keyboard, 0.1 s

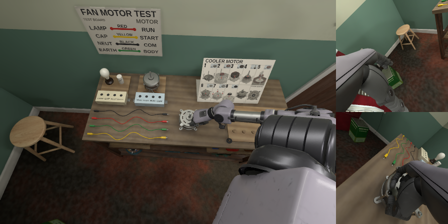R 178 876 324, 1 100 1, -100 1 1, 7, tips 15 31 109, 22 62 109, 5 43 74, -11 40 66, -27 38 59. L -314 756 -351, 0 100 0, 91 0 -42, 96, tips 15 12 123, 26 -105 124, 5 -106 125, -16 -106 122, -40 -102 103. Base. Head -57 65. Camera 953, 0 91 42, 100 0 0

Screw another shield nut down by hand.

R> a1 s1 q10
